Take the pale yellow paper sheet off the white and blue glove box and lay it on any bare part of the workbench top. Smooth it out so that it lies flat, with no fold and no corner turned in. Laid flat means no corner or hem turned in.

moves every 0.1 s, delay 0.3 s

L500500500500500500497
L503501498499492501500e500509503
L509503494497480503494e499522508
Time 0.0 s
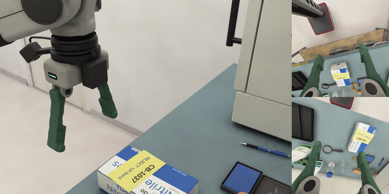C529 R472567345500600500561500579100e413525339 L447588436500600500561500579100e449512491

L513505492495474504504e501531507
L514506491495472505490e500533506
L514506491496472505496
L514505490496473505500
L514505490496473506500
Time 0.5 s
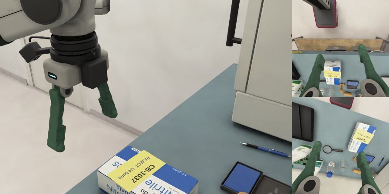C529 R472567345500600500561500579100e413525339 L452590432495600493528508596090e449525494

L515505489496472507494
L516506488496472508500
L516506488497473508490
L516506488497473509500
L517506488497473509500
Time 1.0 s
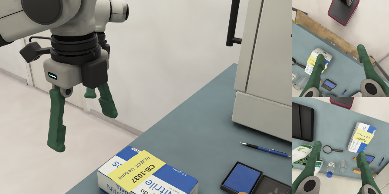C529 R472567345500600500561500579100e413525339 L460593426488597481473515595091e449542493

L517506487498474510493
L518506486498474510493
L518506486498474510500
L519506485498474511497
L519507485498474512500
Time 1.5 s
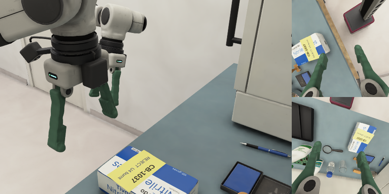C529 R472567345500600500561500579100e413525339 L470597419482593469427509568074e451556487

L519507485499474513500
L520507484500475513500
L520507483500475513500
L520507483500475513500
L520507483501475514500
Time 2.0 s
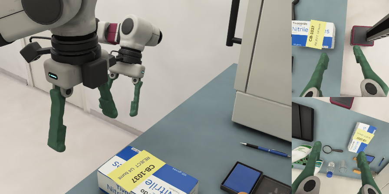C529 R472567345500600500561500579100e413525339 L481601411478587457404487524071e454566476

L520508482502475514500
L521508482502476514500
L521507482503476514500
L520507482503475514500
L520507482504475514500
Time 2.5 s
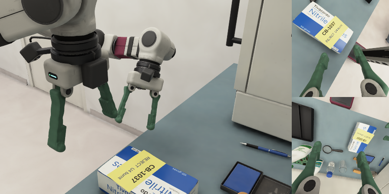C529 R472567345500600500561500579100e413525339 L492605401476582448411460478071e458571463

L520507483505476515500
L515505488503483511500
L507503495501492503500
hold
L499499501500500499500
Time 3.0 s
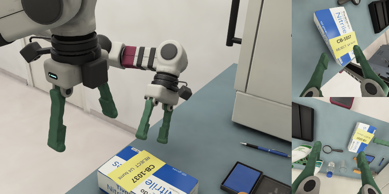C529 R472568345500600500561500579100e413525339 L502609391476579444443442442071e463570450

hold
hold
L499508498
L495519495
L493525493
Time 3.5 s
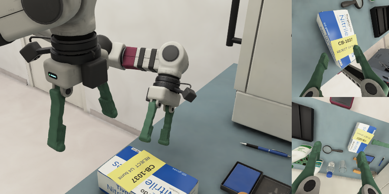C529 R472567345500600500561500579100e413524339 L502609391478580444443443441071e463571451

L494524493
L495521495
L497516498
L499512500
L500509501
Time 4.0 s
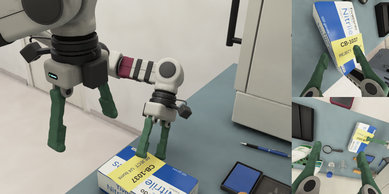C529 R472567345500600500561500579100e413525339 L499621388477580444443442441071e460576448

L503506504
L508502507
L510501511
L511501512501500500486
L508498508500500501500
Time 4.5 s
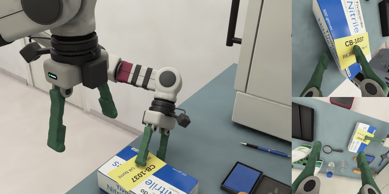C529 R472567345500600500561500579100e413525339 L501625389477579444443442441071e460575446

L502493502498500502472
L498490497497500503500
L497492496496500503460
L497494496496499503463
L497495497496500503460
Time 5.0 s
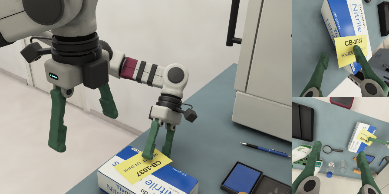C529 R472568345500600500561500579100e413524339 L503623392475577442445439443067e462573446

L498494499497500503466
L500493500499500501464
L500491500500500500500
L500490500500500500476
L500491500
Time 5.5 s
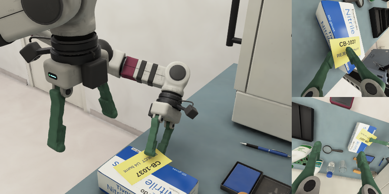C529 R472568345500600500561500579100e413525339 L502619391471572437448433446023e463572446

L501493501
L502493503
L504491504
L507488507
L510485511
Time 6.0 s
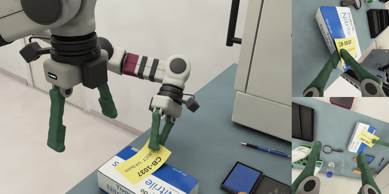C529 R472567345500600500561500579100e413525339 L503614392471573437448433446001e463571448

L508488509
L503495504
hold
hold
hold
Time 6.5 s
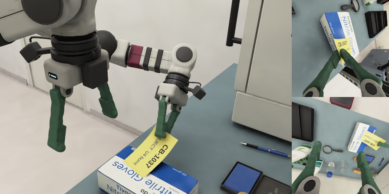C529 R472567345500600500561500579100e413525339 L507609396471572437448433446001e466566448

hold
hold
hold
hold
L502500509500492500500
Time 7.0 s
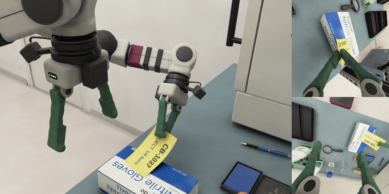C529 R472567345500600500561500579100e413525339 L507609396471572437448433446001e466566448

L504499517500485500500
L504499521500483500500
L503499522500482500500
L504500521500482500500
L504500520499483500500
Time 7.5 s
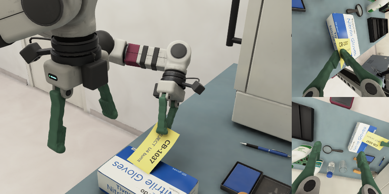C529 R472568345500600500561500579100e413524339 L508609401483573434459433438001e462569458

L504503522499484500500
L505508524500486500500
L506515526500492500500
L506522528500497500500
L506526525
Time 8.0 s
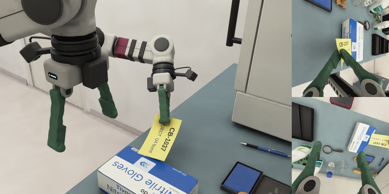C529 R472567345500600500561500579100e413524339 L511610414505573431480433428001e453570474

L505526521
L504526516
L502526512
L502521509
L501516506502500500514
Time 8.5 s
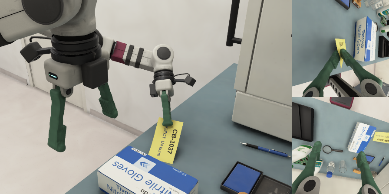C529 R472568345500600500561500579100e413525339 L514624427506572431482433428001e453572472

L501508502508500498500
L500501499515499496529
L498497497519499496500
L497496496519500496540
L498497495518500496535
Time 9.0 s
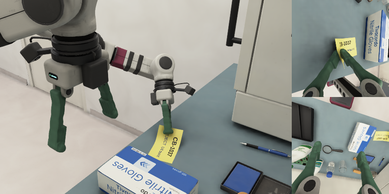C529 R472568345500600500561500579100e413525339 L515631429509579440480442421003e453573471

L499499494518500496540
L499501493518500497533
L499502493518500497530
L498503494518500496500
L498504494517500496500
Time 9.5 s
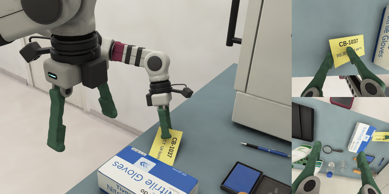C529 R472567345500600500561500579100e413524339 L514630426516594471477475406045e453573471

L499502497511500498500
L500500499
hold
hold
hold
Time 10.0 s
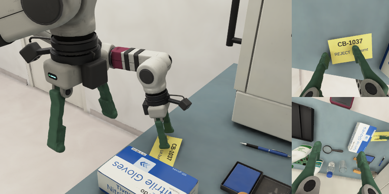C529 R472568345500600500561500579100e413524339 L513632424522597494477499403066e454576464

hold
L498501491
L496503483
L495504481
L496504482501500499504
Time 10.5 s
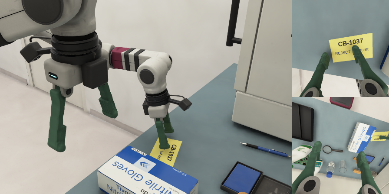C529 R472567345500600500561500579100e413524339 L513632423522597494477499403066e454576463

L498504489
L499504497500500500514
L499504500
L500503500500501500516
L500502500
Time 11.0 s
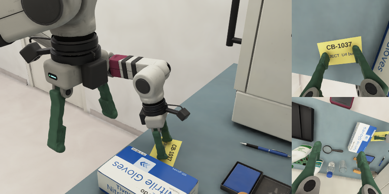C529 R472568345500600500561500579100e413525339 L511634415522597495477500403073e454580458

L500501500500500500500
hold
L500500500
hold
hold
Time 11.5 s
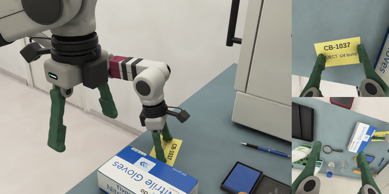C529 R472568345500600500561500579100e413524339 L511636416522597495476500403089e453580457

L500492500500500500510
L500482500
L500469500
L500459500
L499455500
L499458500
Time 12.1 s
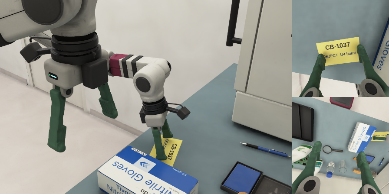C529 R472568345500600500561500579100e413525339 L511630416522597495476500403089e455577459

L500474499
hold
L500499500
L500500500
hold
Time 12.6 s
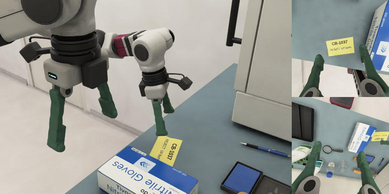C529 R472567345500600500561500579100e413525339 L511611416522597495476500403099e460570462

hold
hold
hold
hold
hold
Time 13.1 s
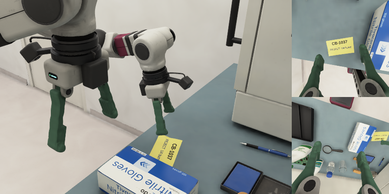C529 R472567345500600500561500579100e413524339 L511611416522597495476500403099e460570462

hold
hold
hold
hold
hold
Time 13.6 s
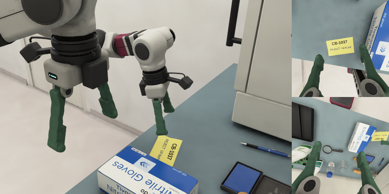C529 R472568345500600500561500579100e413525339 L511611416522597495476500403099e460570462

done
